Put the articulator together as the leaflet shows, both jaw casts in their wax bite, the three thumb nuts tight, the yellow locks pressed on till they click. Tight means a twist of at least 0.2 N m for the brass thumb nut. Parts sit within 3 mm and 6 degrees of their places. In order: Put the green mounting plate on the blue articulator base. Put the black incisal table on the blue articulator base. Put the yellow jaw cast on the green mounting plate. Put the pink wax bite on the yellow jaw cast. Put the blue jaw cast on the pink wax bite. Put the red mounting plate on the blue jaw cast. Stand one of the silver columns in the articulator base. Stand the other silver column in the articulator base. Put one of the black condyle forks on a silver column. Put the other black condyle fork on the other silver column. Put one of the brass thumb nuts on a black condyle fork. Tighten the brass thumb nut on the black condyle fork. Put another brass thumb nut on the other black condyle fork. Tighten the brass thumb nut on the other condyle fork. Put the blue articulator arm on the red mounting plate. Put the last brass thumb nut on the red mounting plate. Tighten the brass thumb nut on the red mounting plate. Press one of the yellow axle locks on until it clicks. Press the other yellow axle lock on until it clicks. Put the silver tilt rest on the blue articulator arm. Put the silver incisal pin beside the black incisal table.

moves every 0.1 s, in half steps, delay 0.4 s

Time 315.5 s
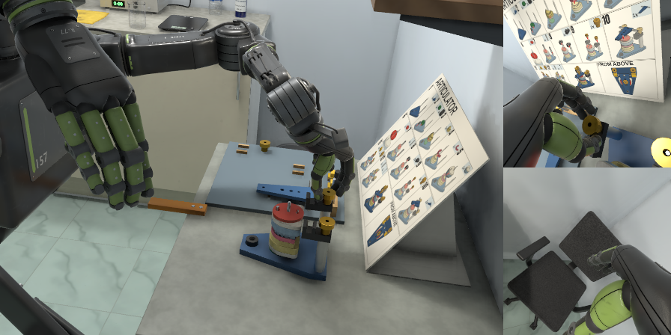C530 R466567363500600500573500431096t515488623i521606624m504606625r487607622l472604602e402556332 L543632460500600499425499434030t515476624i524431625m507431625r490459563l478460557e497581518

L498498504500486500500t500496500i500504500m500505500l500500501e498496481
Lt500501500i500502500m500501500
Lt501495499i499503499m500502499r500500499
Lt501489497i499505498m500504498r500500497l500500497
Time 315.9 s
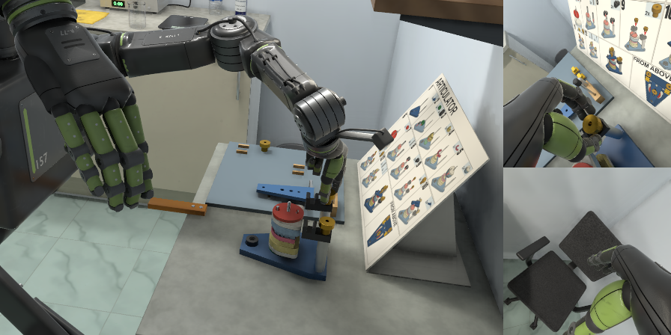C530 R466567362500600500573500431096t515488623i521606624m504606625r487607622l472604602e402556332 L543632460500600499466499406026t515474624i524433626m507433625r490460565l479461559e496575502

Lt502485496i499507498m499506498l501500497
L499498502500504500500r500500497
L501498503500518500500i499507498r500500497l501499498
L501498503500538500500i499508498m500506498r500500497l500500498
